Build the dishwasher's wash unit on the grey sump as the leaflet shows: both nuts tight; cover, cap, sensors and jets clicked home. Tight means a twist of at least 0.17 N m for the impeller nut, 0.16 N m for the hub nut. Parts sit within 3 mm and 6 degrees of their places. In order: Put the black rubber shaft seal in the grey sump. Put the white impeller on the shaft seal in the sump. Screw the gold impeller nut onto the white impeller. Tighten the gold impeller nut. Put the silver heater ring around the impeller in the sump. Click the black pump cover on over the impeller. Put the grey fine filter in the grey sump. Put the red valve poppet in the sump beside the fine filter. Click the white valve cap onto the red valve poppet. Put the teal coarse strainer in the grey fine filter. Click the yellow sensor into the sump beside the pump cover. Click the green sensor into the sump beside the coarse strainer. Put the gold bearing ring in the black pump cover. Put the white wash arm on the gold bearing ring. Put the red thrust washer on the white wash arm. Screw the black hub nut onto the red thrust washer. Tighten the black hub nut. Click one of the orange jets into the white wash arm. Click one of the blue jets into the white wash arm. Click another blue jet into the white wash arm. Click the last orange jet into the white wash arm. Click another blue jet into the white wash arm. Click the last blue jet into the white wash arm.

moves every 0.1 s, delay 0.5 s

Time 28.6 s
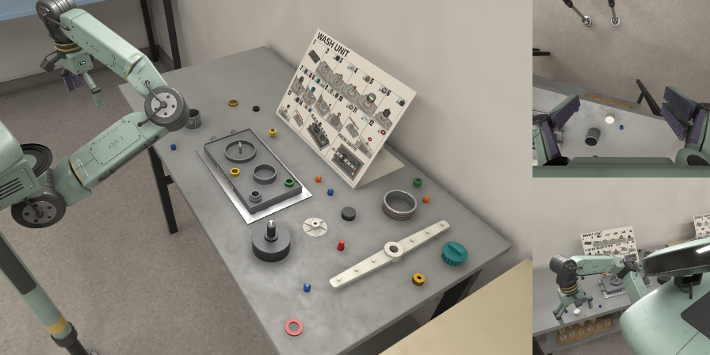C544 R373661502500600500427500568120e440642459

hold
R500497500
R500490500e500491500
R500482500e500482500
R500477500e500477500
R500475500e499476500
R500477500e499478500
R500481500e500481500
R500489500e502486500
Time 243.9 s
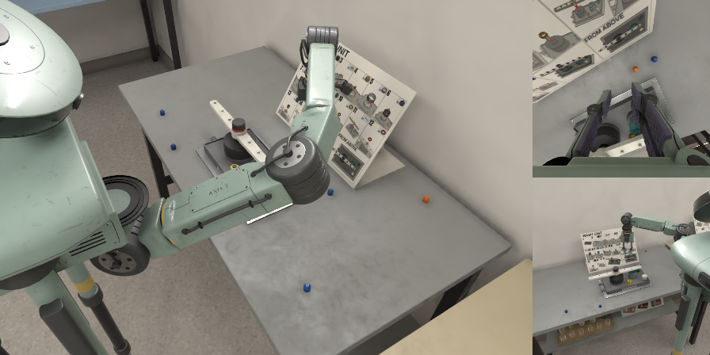C544 R531668469500600500499500400032e514623382

R499512500
R500504500
hold
hold
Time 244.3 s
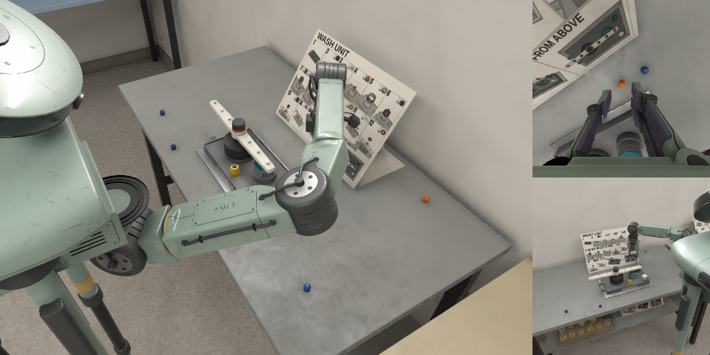C544 R536687462500600500495500400032e517632374

R500505501
R500511501
R500513501
R500512500
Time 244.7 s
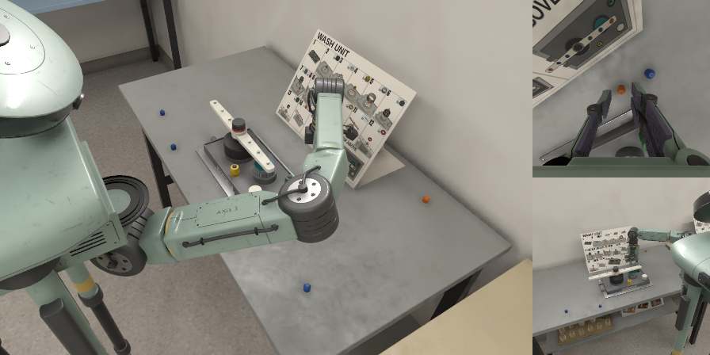C544 R536694462500600500495500400032e518635373

R499508500
R500504500
hold
hold
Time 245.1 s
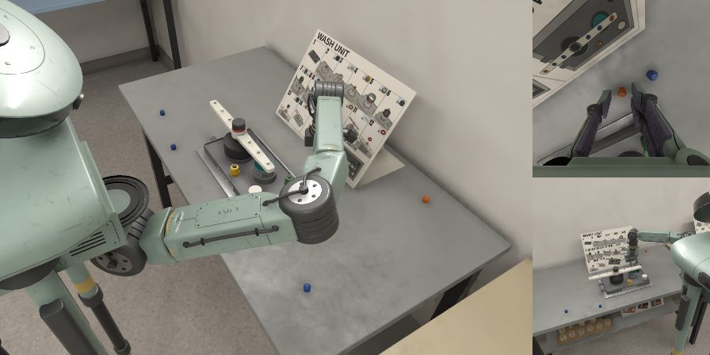C544 R536697462500600500495500400032e518636373

R500500500501500500476
hold
hold
hold
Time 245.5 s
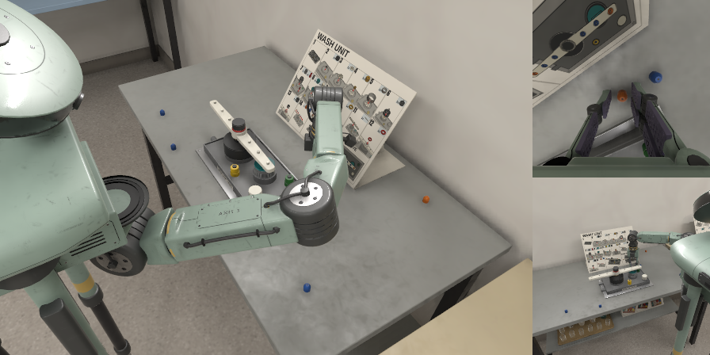C544 R536700462500600500495500400032e519638373

hold
hold
hold
hold
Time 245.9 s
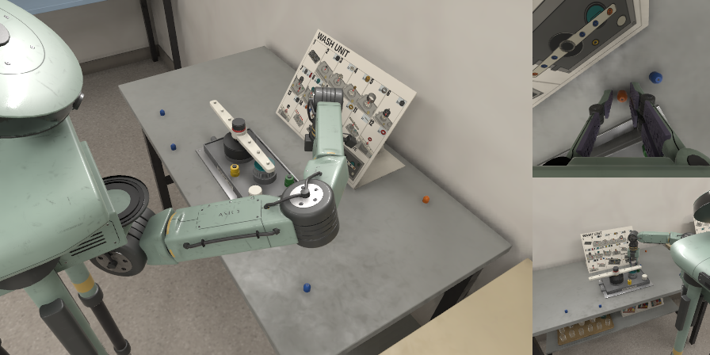C544 R536700462500600501495501400024e519638373

R500498500500500500504
R500491500
R500483500
R500480500
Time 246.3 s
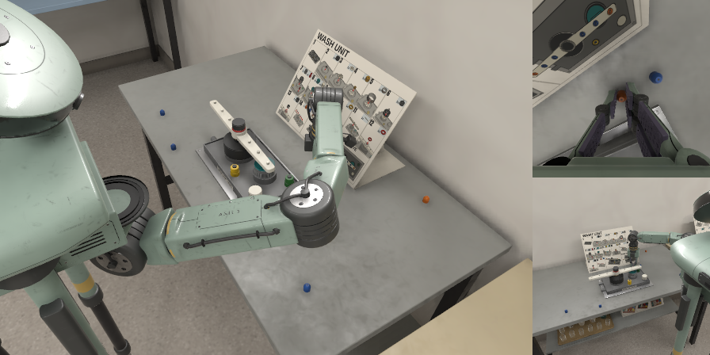C544 R536700462500600500495500400014e519638373

R499482500
R500489500
hold
hold
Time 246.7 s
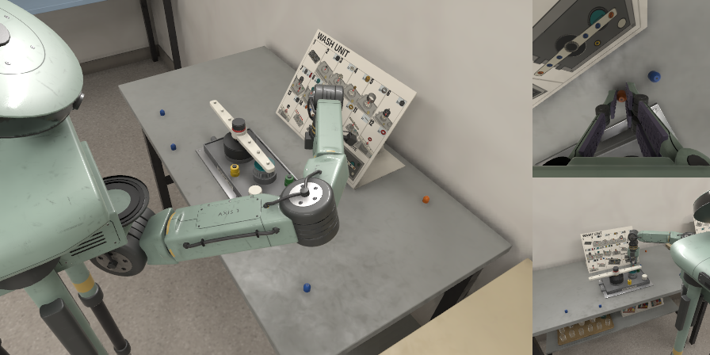C544 R536697462500600501495501400014e519637373

hold
hold
R495492504500502500500
R489485511499504500500
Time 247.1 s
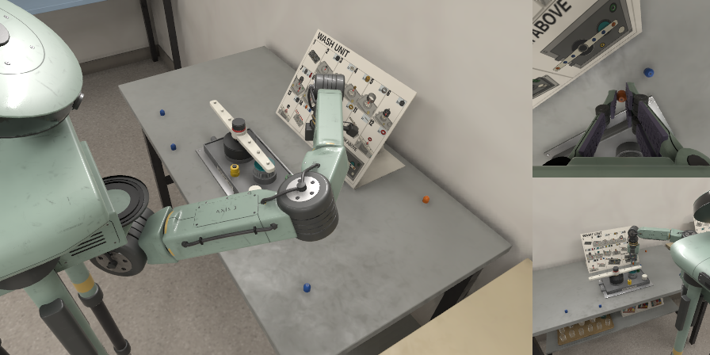C544 R536691462500600501495500400014e518634373

R479482522499506499500
R469484532500508500500
R463484538500509500500
R464484538500509500500
R462483538501509500500
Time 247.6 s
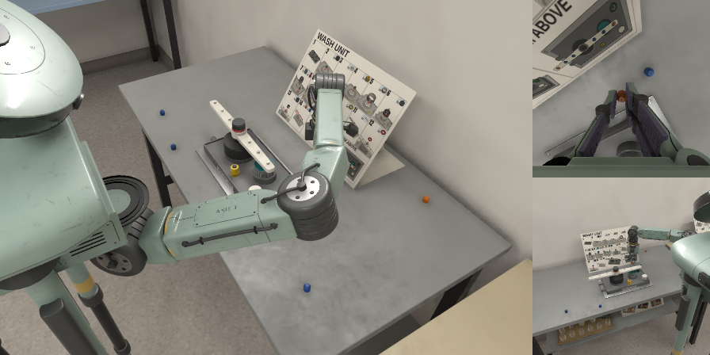C544 R535690463500600501494501400014e518633374

R462484535501509500500
R460484534500509500500
R458483534500509500500e486495536
R456484532501509500500e488504536
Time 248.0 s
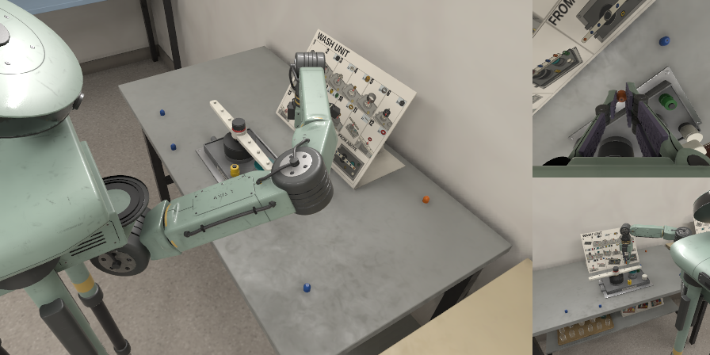C544 R523682475500600499482500402014e515628385

R457485529501509500500e486503533
R455484528500509500500
R453482527500509500500
R454484526500509500500
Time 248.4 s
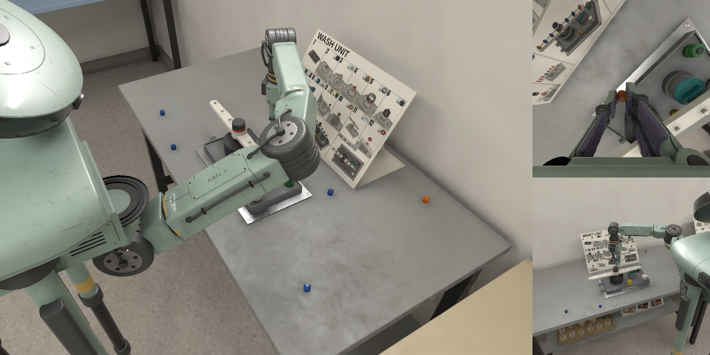C544 R506675491500600500469500405014e509623401

R454485525501509501500
R458492522501508500500
R464499519501506500500
R476510512500504500500
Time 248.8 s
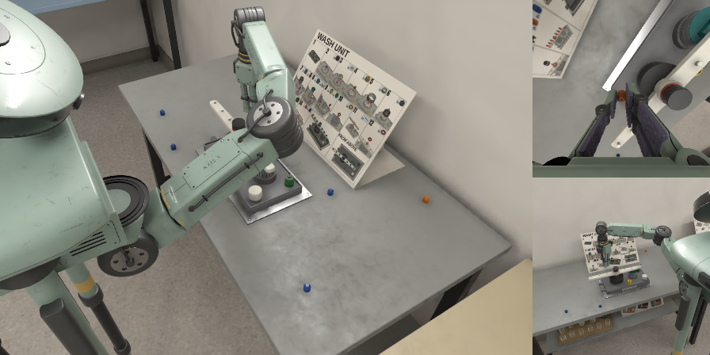C544 R486668504500600500456500410014e502622417

R490518505
R498515501
R500507500
hold
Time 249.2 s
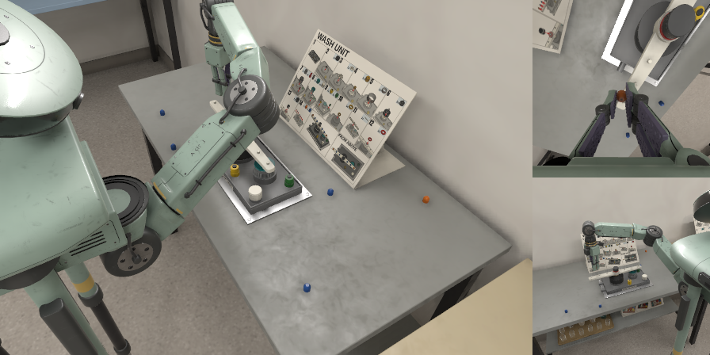C544 R465662516500600500444500417014e488619432

hold
R501500500
hold
hold
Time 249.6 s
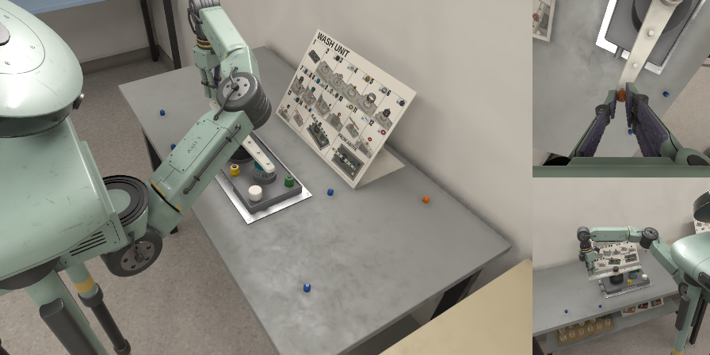C544 R460667518500600500441500419014e488620434

hold
R499503500501500501500
R499505499
R500504499500500501500
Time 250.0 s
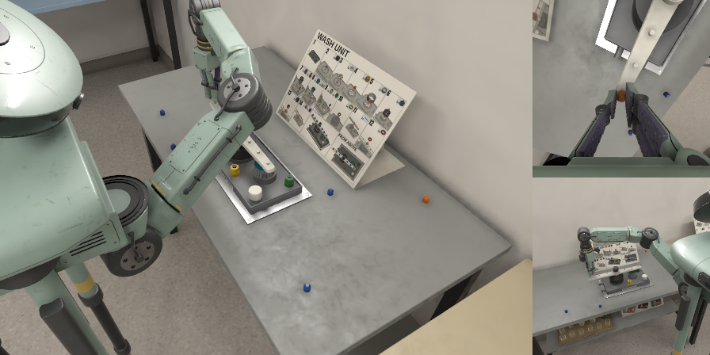C544 R460668518500600500442500419014e488621434

R499502500
hold
hold
hold
R500501500
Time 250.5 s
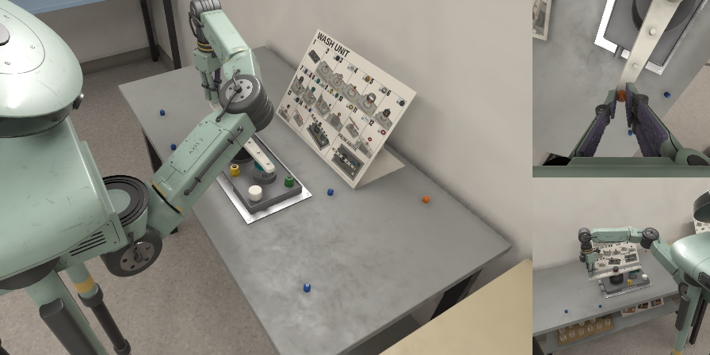C544 R460669518499600501442500419014e489621433

R500502500499500499500
R500504500
R500506500
hold
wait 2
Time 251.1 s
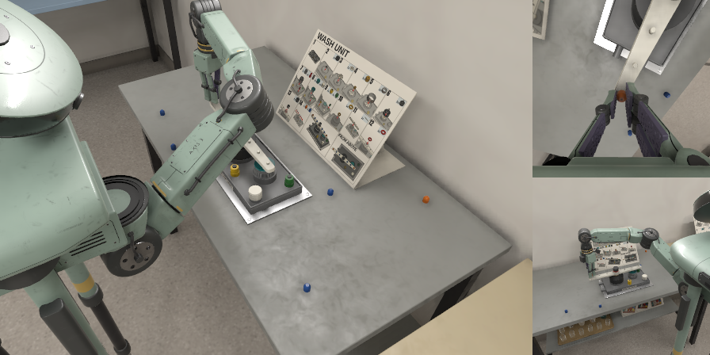C544 R460670518499600500442500419014e489622433

hold
hold
R500502500
R500504500
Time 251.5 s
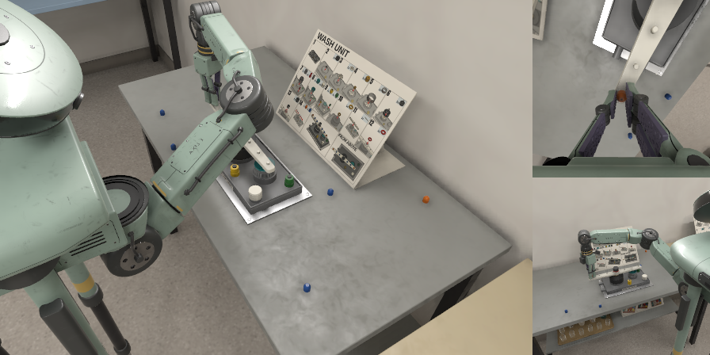C544 R460672518500600499442499419014e489622434

R500506500
R500505500501500500500
R500503500
hold
R500499501
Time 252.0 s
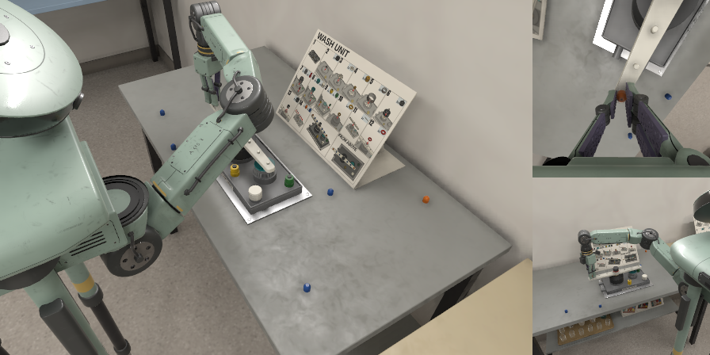C544 R460672518500600499442499419014e489622434

R500495500
R500493500
R500493500
hold
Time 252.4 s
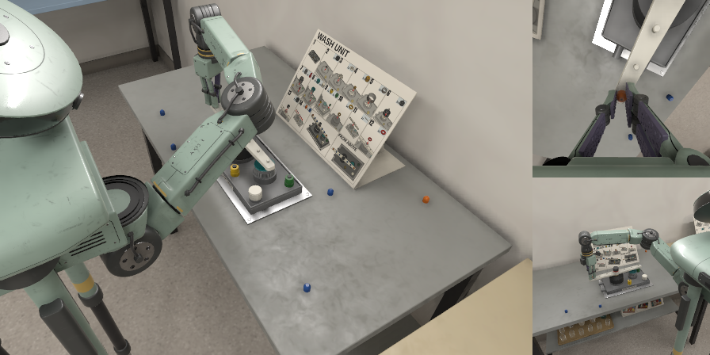C544 R460673518500600500442500419014e490623433

hold
hold
R500502500
R500504500499500500514
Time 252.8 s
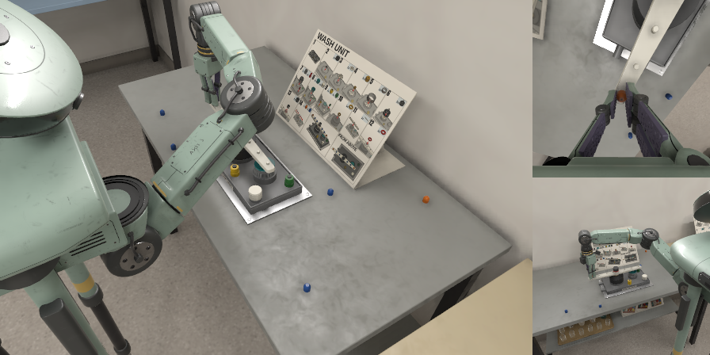C544 R460671518500600501442500419014e490622433

R500503500499500500510
hold
R500500500
R500498500
R502489499500499500500
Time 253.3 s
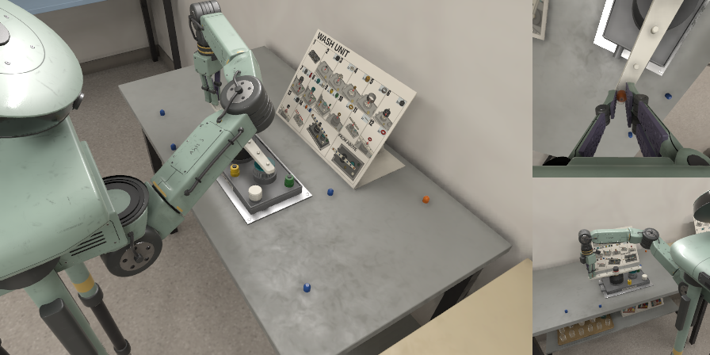C544 R460671518500600501442500419014e490622433

R505479497500498500504
R518476489500497500500
R532480480500497500500
R542491474500497500500
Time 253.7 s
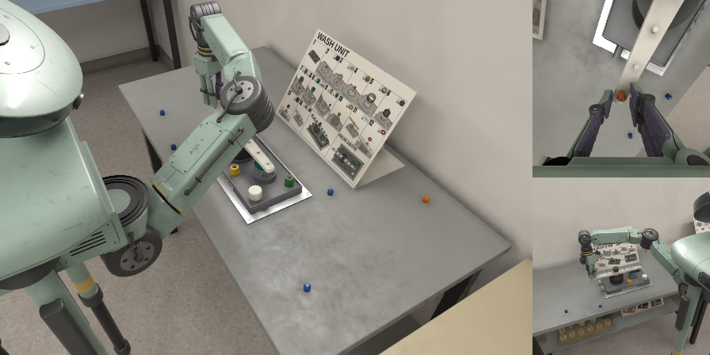C544 R460672518500600500442500419028e490622434

R546501471500496500500
R547505471500496500500e526506467
R548506470499497500500
R546505469499497500500
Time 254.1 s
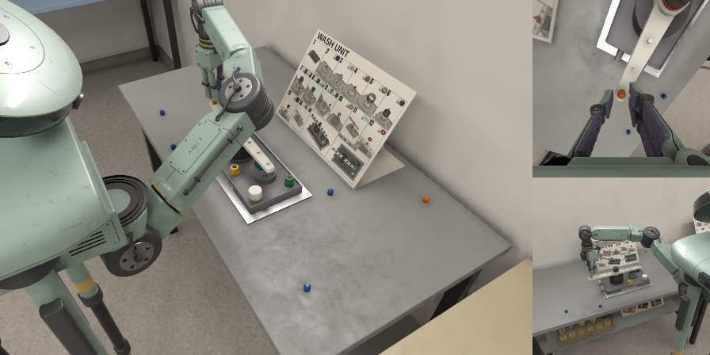C544 R464665516500600500444500417028e490619431

R545505467500496500500
R544505466500496500500
R543505465499496499500
R541505464499496500500
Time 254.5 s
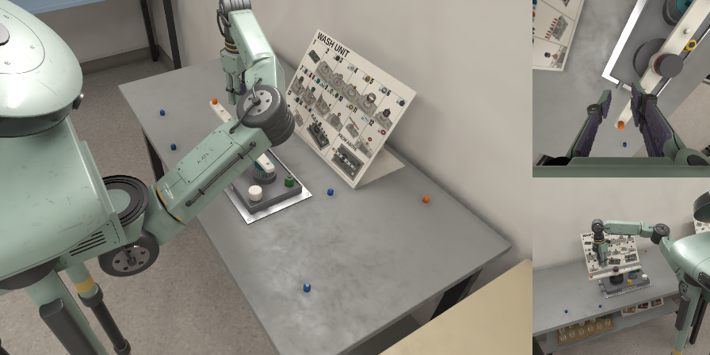C544 R483663504500600501449500414032e501619416

R540505463500497500500
R540506461500497500500
R539505459499496500500e508510464
R537505460499496500500
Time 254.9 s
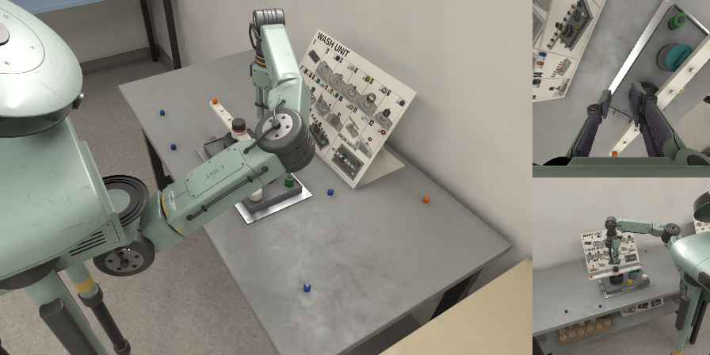C544 R503665489500600501453501412032e509621400

R538508459499497500500
R535516462500497499500
R530527467500497499500
R520540478
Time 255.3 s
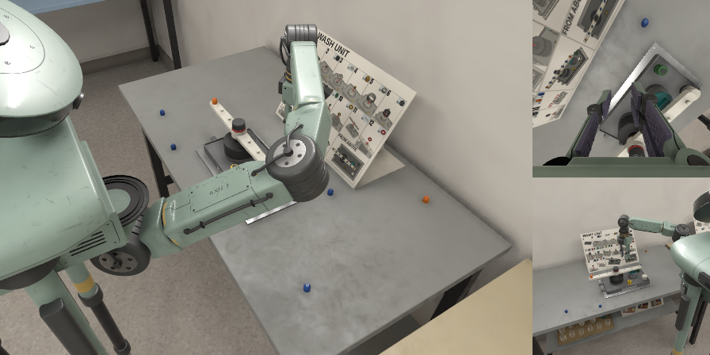C544 R521668473500600501458501409032e514624384

R511548489
R504542496
R501529499
R500514500500500500500
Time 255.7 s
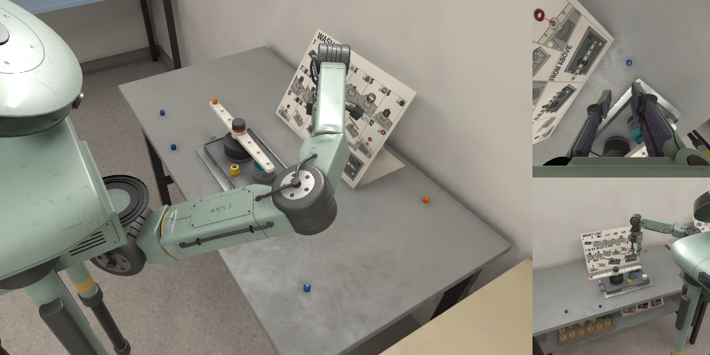C544 R537672456500600501463500407032e516628369

hold
hold
hold
R499506500
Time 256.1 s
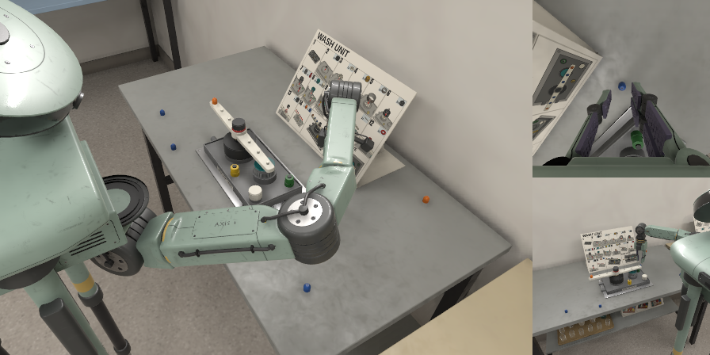C544 R543690449500600500465500406032e518637363

R499512500
R500514500
R500512500
R500508500
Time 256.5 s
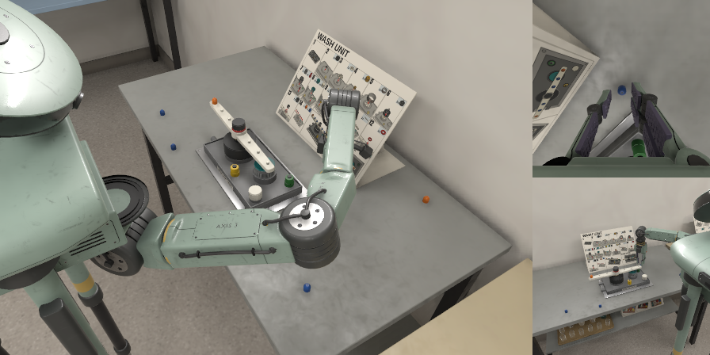C544 R543694449500600500465500406032e518639362

R500504500
hold
hold
R500500500500500500477
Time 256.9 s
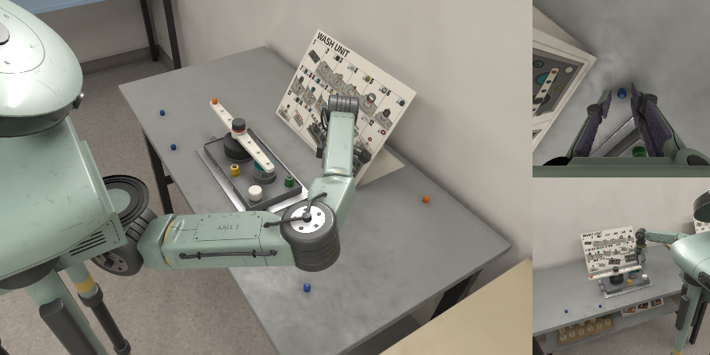C544 R543698449500600500465500406032e518641362

hold
hold
hold
hold
hold
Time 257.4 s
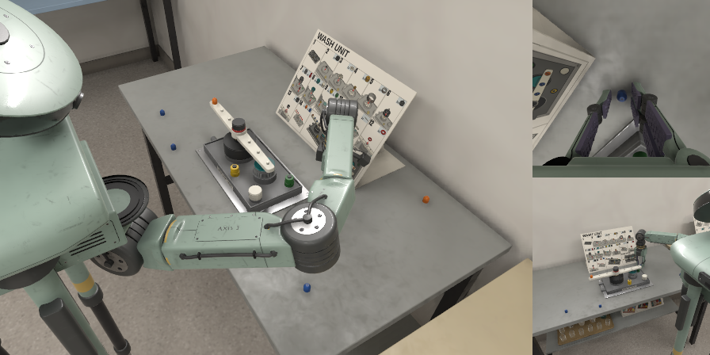C544 R543700449500600500465500406032e519642362

hold
R500500500500500500495
R500498500
R500491500
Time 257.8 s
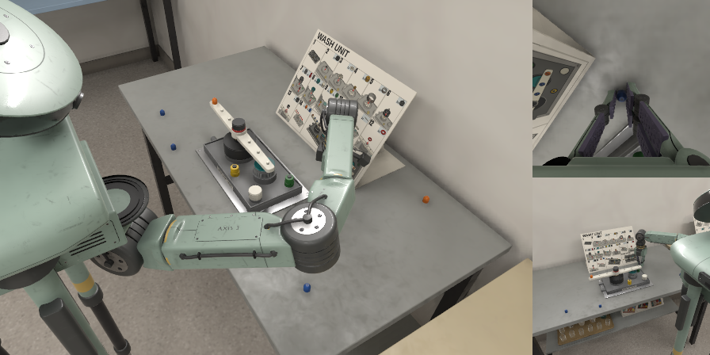C544 R543700449500600500465500406014e519642362

R500483500
R500480500
R500482500
R500489500
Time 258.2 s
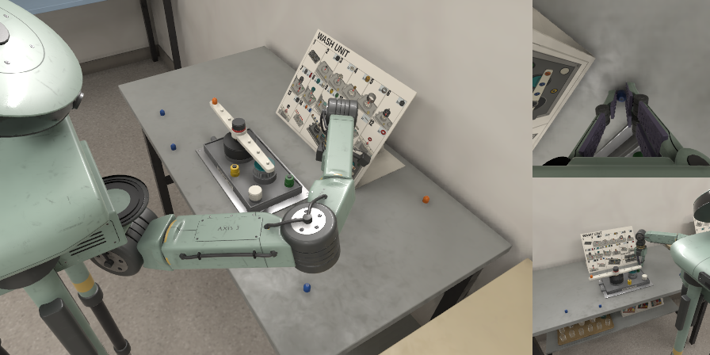C544 R543700449500600500465500406014e519642362

hold
hold
hold
R495493505500501500500e500500503
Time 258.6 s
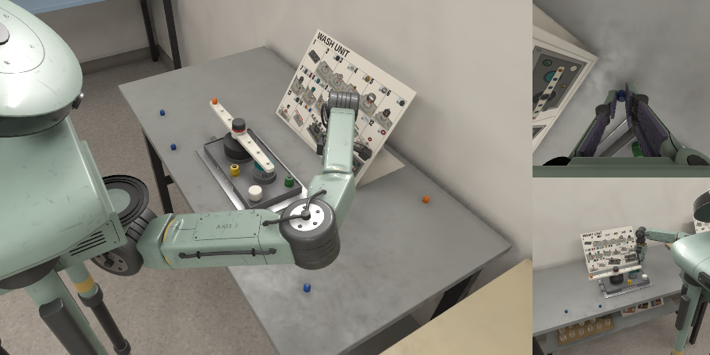C544 R543694449500600500465500406014e518639362

R489485511500502500500
R478482523499502500500
R468483534500503500500
R464485538500504500500
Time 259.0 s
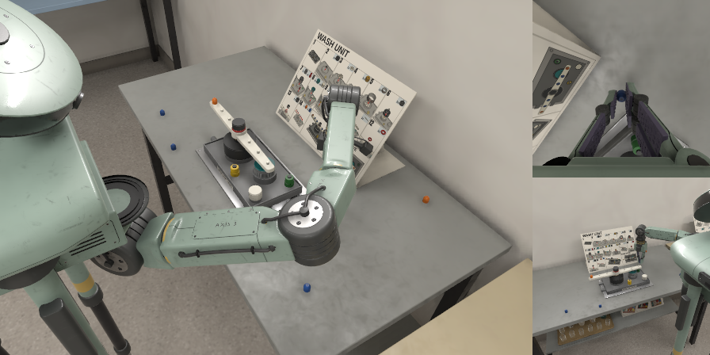C544 R543691449500600500465500406014e518637362

R462484539500504500500
R462484537500504500500
R461484536501504501500
R459483536501504501500
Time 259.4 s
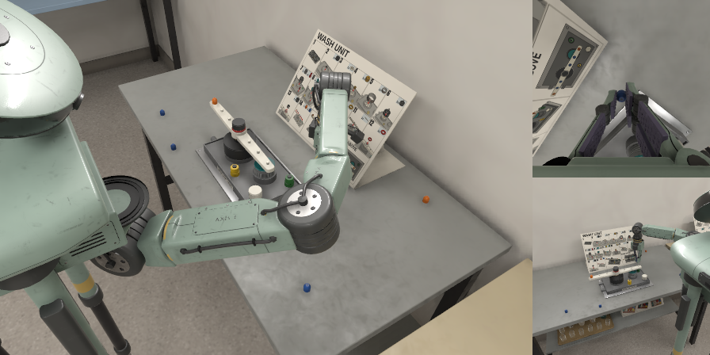C544 R536685457500600500462500407014e518635367

R458483535500504500500
R457484533500504500500e488491535
R456484530501504500500e487492533
R455484528501504500500e485490532
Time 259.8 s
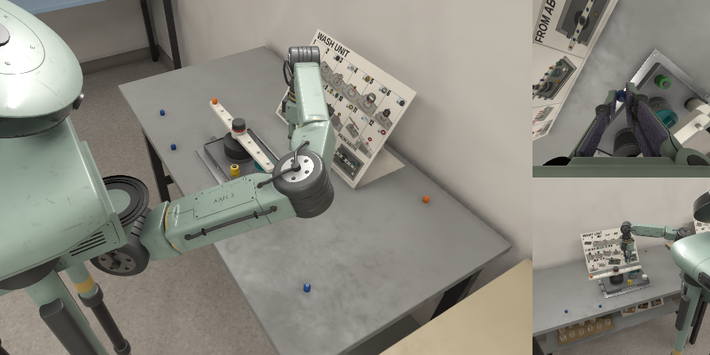C544 R519678473500600499456500410014e516629382

R453483528500504500500
R453484526500504500500
R453485526500504500500
R456491523501504500500
